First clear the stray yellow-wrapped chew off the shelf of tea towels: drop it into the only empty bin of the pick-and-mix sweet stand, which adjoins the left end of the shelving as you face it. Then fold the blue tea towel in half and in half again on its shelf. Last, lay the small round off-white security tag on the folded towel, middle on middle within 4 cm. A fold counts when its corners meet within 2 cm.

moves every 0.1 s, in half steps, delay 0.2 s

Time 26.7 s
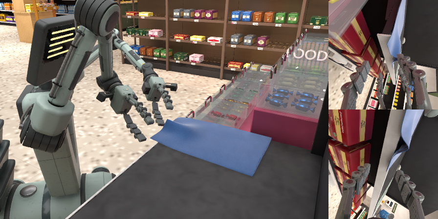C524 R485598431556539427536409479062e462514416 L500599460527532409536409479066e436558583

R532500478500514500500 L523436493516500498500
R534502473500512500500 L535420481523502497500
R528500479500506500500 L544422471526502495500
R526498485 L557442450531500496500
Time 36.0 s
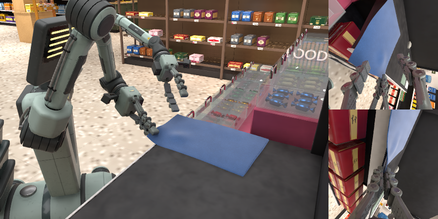C524 R491595422558540428536409479002e462514403 L506584452528545415533413464066e436533564

L488564514476500506500
L509552496486500504500
L520532485
L525514483
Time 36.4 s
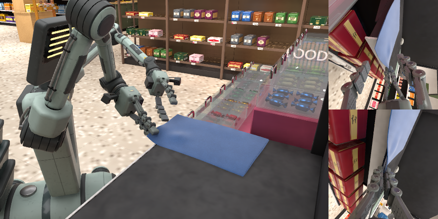C524 R491596422558540428537409479002e462514403 L504595455527533409536409478066e441555578

L529504481500500500500
L527502482
L516500491
hold
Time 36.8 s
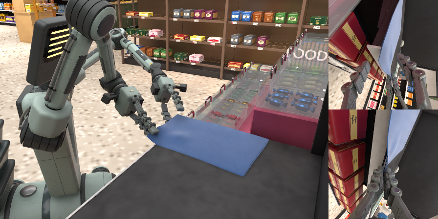C524 R491596422558540428537409479002e462514403 L510597451527532409537409478066e447557574

L500500500
hold
L497500503499500498460
L480502524497502497460
L465506545493504494460
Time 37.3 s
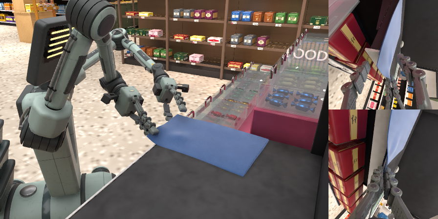C524 R491596422558540428536409479002e462514403 L510597451527532409536409479066e447557574

L465518551492508490500
L477534544491510489500
L499542524490510491466
L519540505491508493500
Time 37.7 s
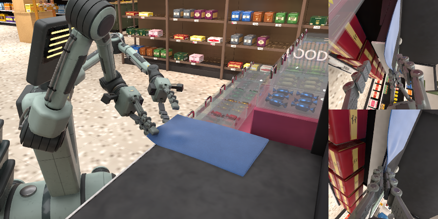C524 R491595422558540428536409479002e462514403 L504600460525526407530406482050e439569585

L530526488
L528512479
L518502486
hold
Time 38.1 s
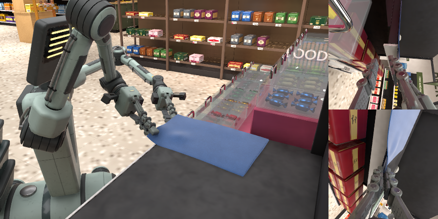C524 R491595422558539428536409479002e462514403 L509607459522521405525404485022e444579584

hold
hold
hold
L502500499
hold
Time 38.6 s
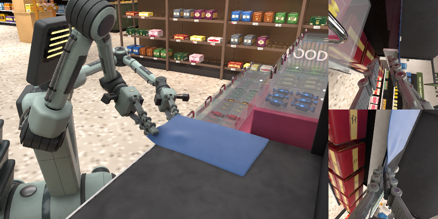C524 R491596422558539428536409479002e462514403 L510607459522521405525404485022e445579584

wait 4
L498500501
hold
hold
hold
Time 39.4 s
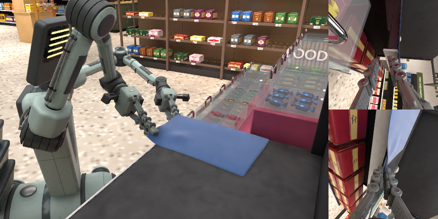C524 R491596422558539428536409479002e462514403 L509607459522521405525404485022e445579584

L504480498
L506464498
L503464497
L503474497
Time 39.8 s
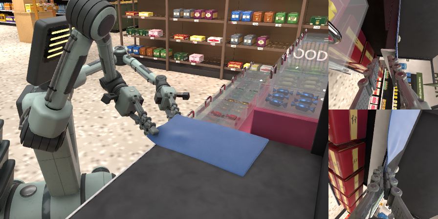C524 R491596422558539428536409479002e462514403 L510602459522521405525404485022e445576583

L508484494
L513490490
L517496489
L519498488
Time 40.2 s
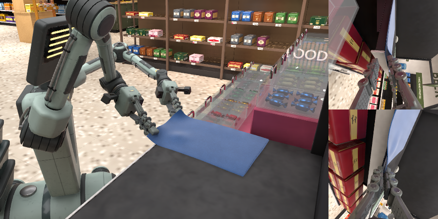C524 R491596422558539428536409479002e462514403 L512599457522521405525404485022e446574582

hold
L504500498
hold
hold
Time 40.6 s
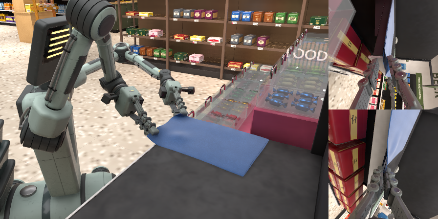C524 R491596422558539428536409479002e462514403 L514599456522521405526404485022e448574580

L502500499499500498478
L503498497
L503498497500500500500
hold
hold
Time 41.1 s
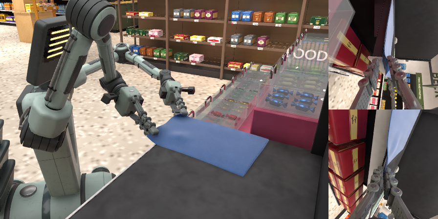C524 R491596422558539428536409479002e462514403 L514599456522521405525404485013e448574580

hold
hold
hold
L489506505
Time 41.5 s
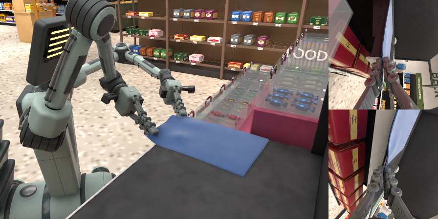C524 R491596422558540428536409479002e462514403 L515597455523520405524404486002e448574580

L480504510
L477504512
L479504511
L486504508
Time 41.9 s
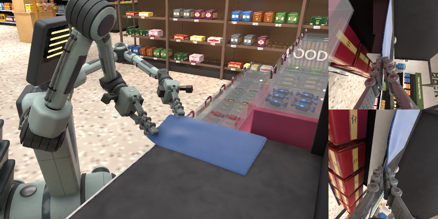C524 R491596422558539428536409479002e462514403 L512597457523520405524404486002e446574582

hold
hold
hold
R498486501502500506500 L502490499506500508500
R499470503506500510500 L503472497509500516500
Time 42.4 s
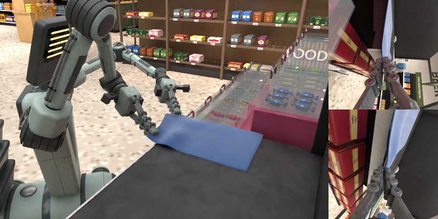C524 R491596422558540428536409479002e462514403 L510597458523520405524404486002e444574583

R500462500506500510500 L506460493511500517500
R502460499506500510500 L508462494511500517500
R506464500505500511500 L513464495510500518500e499428466
R511466495505500511500 L516464491509500516500
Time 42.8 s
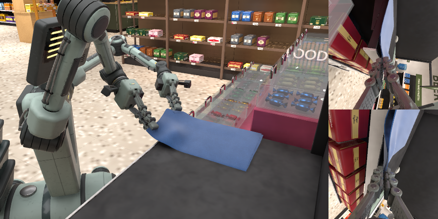C524 R491589422555546430543413476002e459514392 L511591457520528406534408480002e444559578

R512468493507500512500 L517466489511500515500
R513470495507500512500 L519468488511500517500
R511472495506500508500 L517468489509500516500
R509478496503500507500 L514474492507500512500
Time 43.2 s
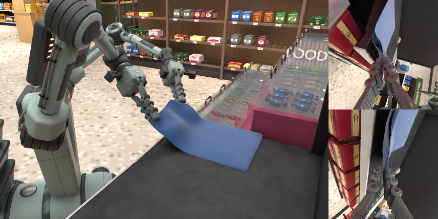C524 R493581421549556434552420470002e457516383 L515582455515538409547416472002e445546569

R506488498502500506500 L508484494505498507500
R502496499
hold
hold
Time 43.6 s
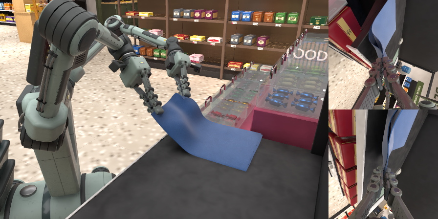C524 R495578421547560435555423468002e457517379 L517578453513543411552420469002e445541564

hold
R510484494505500507500 L511484495504502509500
R522466486507500512500 L521468489510502518500
R529460481509500516500 L527460482513500521500
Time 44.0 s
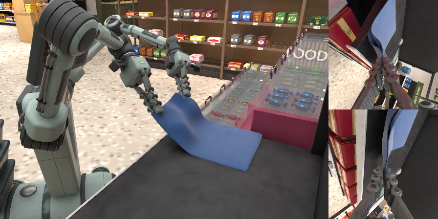C524 R495576420546561435556424468002e457518378 L518577453511544411554422469002e446540562

R529458481510500518500e492510471 L525460483513498521500
R528456484510500518500e483502479 L526456485513498521500
R528458484511500515500e483500485 L526458485513500521500
R526462485508498514500e485498491 L524462485510500520500
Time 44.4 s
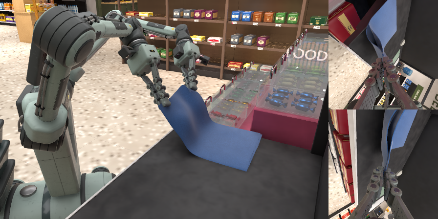C524 R502567416536572440566435462002e456520371 L523568450504554416565435461002e450533548

R521470487506498510500e488496496 L519468488509500516500
R510482494502500506500 L510482494506500508500
L503494497
hold
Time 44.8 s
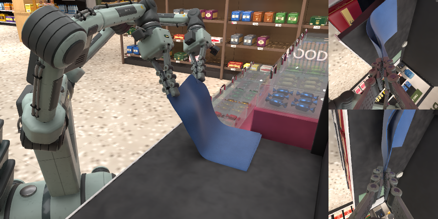C524 R506561414531578445571443459002e453520370 L527561448497559419572445457002e454532536

hold
hold
hold
hold
hold
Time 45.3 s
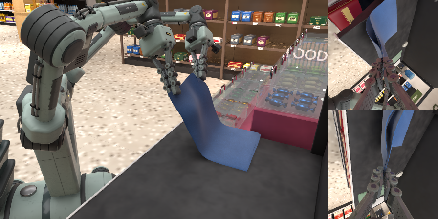C524 R506560414530577444571443459002e453520370 L527561447497559420572445457002e454532536

R490514506498500494500 L490516506494500492500
R479528513493500488500 L479530513489500483500
R471534519491500484500 L471536519487500479500
R470536517491500484500 L469538519489500479500
R472538516491500484500 L470540517487500479500
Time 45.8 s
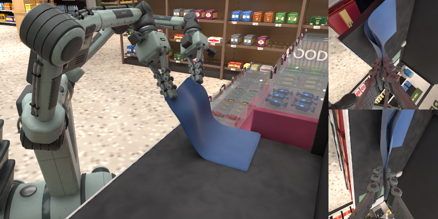C524 R502565416536572441566435462002e452519372 L524567450503554416566435461002e450533547

R470538517491500484500e490480532 L471540519487500479500
R473538518491500484500e490478539 L473540518487500479500
R475538513491502484500e496480543 L472540516487502479500
R479540511492502486500e499484544 L476542515489502479500
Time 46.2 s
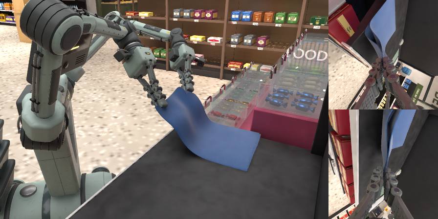C524 R496574420546562436557424468002e451514379 L517575453512544411554422469002e445539562

R480542510492500486500 L478542514489500479500
R480542510492500486500 L479542513488500481500
R482542510492500486500 L481542512488500481500
R488538507493500488500 L487538510491500484500
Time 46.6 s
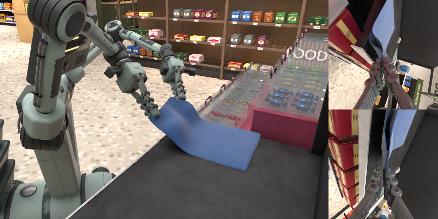C524 R491583422552551432547416473002e451511390 L512585456518534408541412476002e443551574

R492532506494500492500 L490530506493502488500
R493530503497500493500 L493526503494502490500
R494528502497500493500 L494526502494500490500
R496526502496500495500 L497526503494500490500
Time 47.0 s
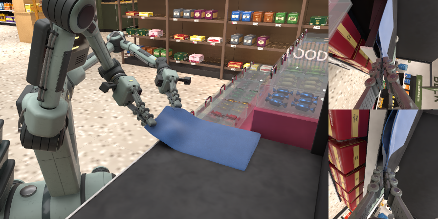C524 R489591423556543429540411477002e453510401 L510593458521525406531407482002e443563580

R499522503496500495500 L497524503494500490500
R498514501 L498514501
L498504501
hold
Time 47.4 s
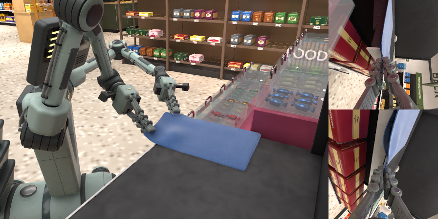C524 R488595424558539428537409480002e455510408 L509597458523521405525404485002e443572583

hold
hold
L500500500500500500540
hold
hold
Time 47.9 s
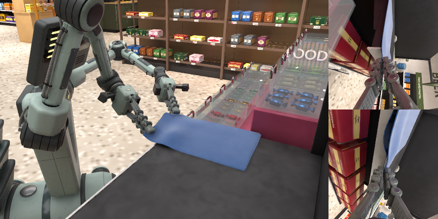C524 R488595424557540429537409479002e455510408 L509596458522521405525404485002e443571583

hold
hold
hold
hold
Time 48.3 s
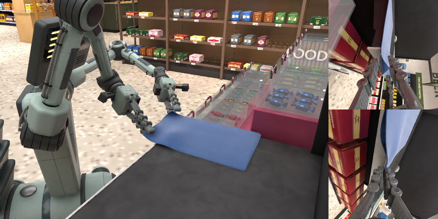C524 R488595424557540428537409479002e455510408 L509596458522521405525404485043e443572583

L500496500
L502490499
L502486499
L502486499
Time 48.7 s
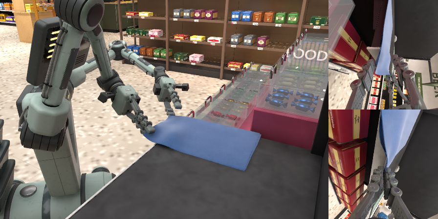C524 R488595424557540428537409479002e455510408 L509595458522521405525404485042e443571583

L503490501
hold
hold
hold
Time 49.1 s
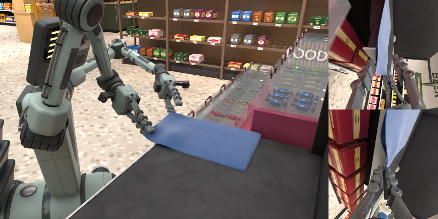C524 R488595424557540428537409479002e455510408 L509593458522521405525404485042e443569583

L498506496503498503500
L498512494505496507500
L497514488508494508500
L500512485508494508500
L503512475508494508500
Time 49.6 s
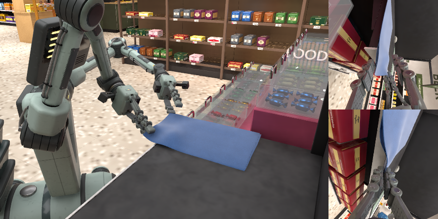C524 R488595424557540428537409479002e455510408 L509595457524525406529406483042e443566581

L507510469507494506500
L506508467506496504500
L507506471504496505500
L506488482505496507500
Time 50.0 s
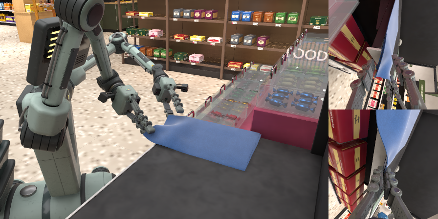C524 R488595424557540428537409479002e455510408 L510598451526531409534408479042e447560575

R502498499 L503470497505498507500
R502484499504500505500 L501460502506500508500
R504472498506500510500 L503464503506500510500
R507470495506500510500 L504466500506500510500e485446474
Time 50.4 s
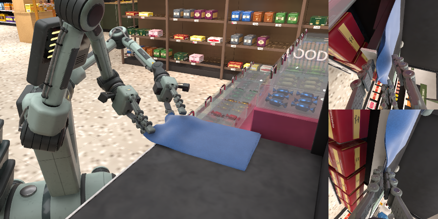C524 R489594424557541429539410478002e455510405 L511593449526535410540411477042e446550571

R507472497506500510500 L505472502507500512500
R507472497506500510500 L505472502507500512500
R508474494506500510500 L504472500507500512500
R507474495506500510500e490506461 L504474500506500510500
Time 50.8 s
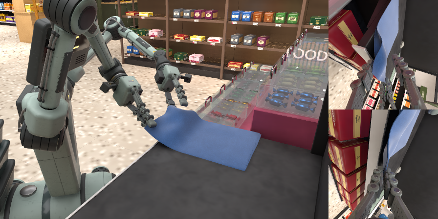C524 R490588423553549431545415474002e453511393 L512587449523541412547416472042e443540565

R507476497505500511500e491506469 L504476500506500510500
R504486498 L503486501
R502496499501500502500
L501500502
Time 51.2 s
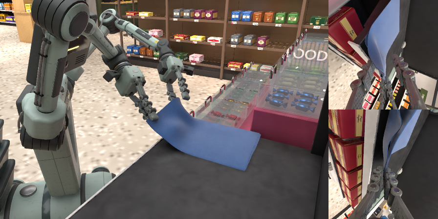C524 R491583422549557434552420470002e452512386 L513581449519548414553421468042e441534560

R500500500
hold
hold
hold
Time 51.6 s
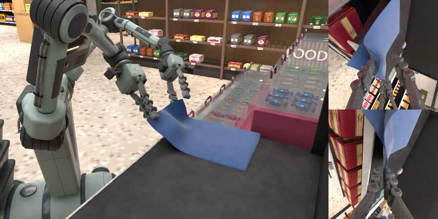C524 R491583422549557434552420470002e452512386 L513581450519547414553421468042e441534560

hold
hold
hold
hold
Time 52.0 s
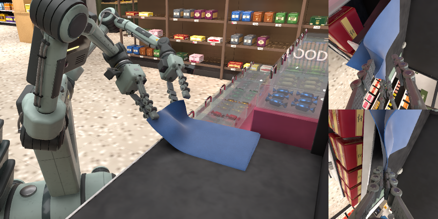C524 R491583422549557434552420470002e452512386 L513581450519547414553421469042e441534560

L492504516496500495500
L485510532494500490500
L482514540493500488500
L482514540492500486500
L483520537492502486500
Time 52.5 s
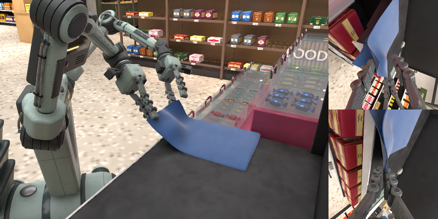C524 R491583422549557434552420470002e452512386 L510583455522543412548417472042e438538568

L484524535493502488500
L485528530494500490500
L485532526494500492500
L492536516495500493500
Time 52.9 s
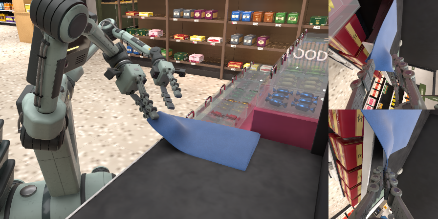C524 R491583422549557434552420470002e452512386 L506589464526534410539411477042e434549579

L496538506
L499536498499502498500
L501532493
L502520495
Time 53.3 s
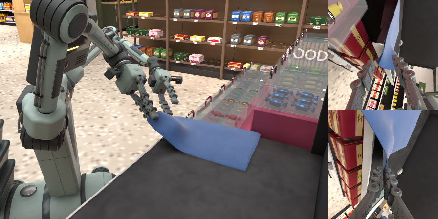C524 R491583422549557434552420470002e452512386 L505596465527532409536409479042e435557584

hold
hold
hold
hold
L499502498498500494519
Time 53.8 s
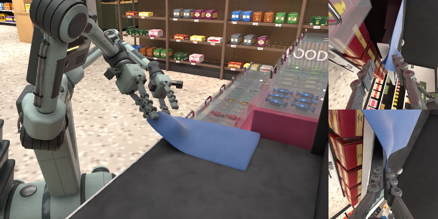C524 R491583422549557434552420470002e452512386 L506598464527532409536409479042e436559583

L496502495494500490500
L495500493494500490500
L498498490494498490500
L499498477493498488500
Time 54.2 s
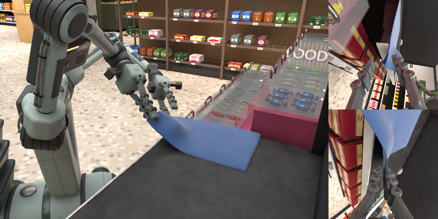C524 R491583422549557434552420470002e452512386 L505598463528528408531407482042e436564585

L501500465494500490500
L502500458494500492500
L502498458494500490500
L500498459494500490500
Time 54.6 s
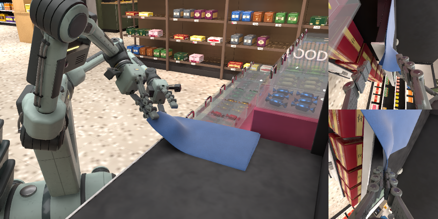C524 R491583422549557434552420470002e452512386 L505598455531520407523404486061e441570584

L502500462494500492500
L501500478
L500500494
hold
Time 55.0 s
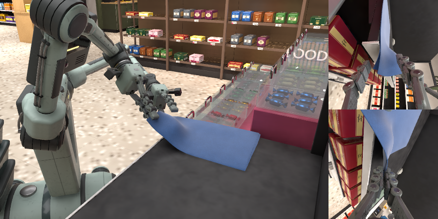C524 R491583422549557434552420470002e452512386 L506598449532516407518402489061e447576581

hold
hold
L500500500500500500460
L500500500500500500460
L500500500500500500460
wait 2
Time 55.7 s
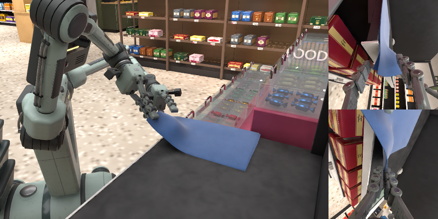C524 R491583422549557434552420470002e452512386 L505598449532516407518402490059e447576581

L500500500500500500460
L500500500500500500460
L500500500500500500490
L500500500500500500490
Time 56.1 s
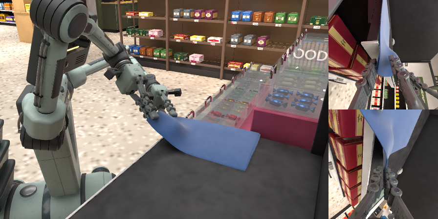C524 R491583422549557434552420470002e452512386 L505598449532516407518402490021e447576581

L500500500500500500492
L500500500500500500492
L500500500500500500491
L500500500500500500491
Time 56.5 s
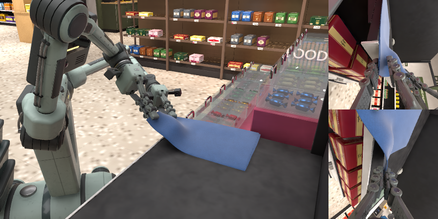C524 R491583422549557434552420470002e452512386 L505598449532516407518402490016e447576581

L500500500500500500494
L500500500500500500495
L500500500500500500495
hold
